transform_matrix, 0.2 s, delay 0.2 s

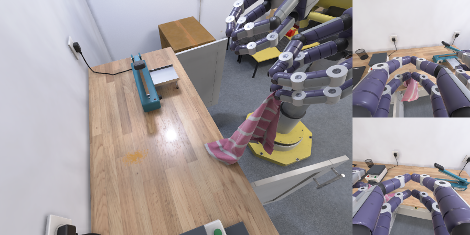R 722 -131 1187, 88 -18 -43, -20 -98 0, 0, tips 30 -12 234, 29 11 235, -29 11 234, -29 -11 234. L 795 51 1187, 76 -48 -43, -53 -85 0, 0, tips 29 7 235, 29 -11 235, -29 -12 235, -29 12 235. Camera 1152 144 1469, -34 -51 -79, -76 64 -8
right matrix: 0.424 -0.202 0.883 0.722 -0.091 -0.979 -0.180 -0.131 0.901 -0.004 -0.433 1.187; gripper: 0.000; thumb: 0.030 -0.012 0.234; index: 0.029 0.011 0.235; middle: -0.029 0.011 0.234; ring: -0.029 -0.011 0.234
left matrix: 0.367 -0.532 0.763 0.795 -0.232 -0.847 -0.479 0.051 0.901 -0.001 -0.434 1.187; gripper: 0.000; thumb: 0.029 0.007 0.235; index: 0.029 -0.011 0.235; middle: -0.029 -0.012 0.235; ring: -0.029 0.012 0.235

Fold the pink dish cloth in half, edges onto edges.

right thumb: 0.030 -0.010 0.233; index: 0.029 0.008 0.233; middle: -0.029 0.009 0.233; ring: -0.029 -0.008 0.232
left thumb: 0.029 -0.021 0.219; index: 0.029 0.031 0.211; middle: -0.029 0.031 0.211; ring: -0.029 -0.030 0.211
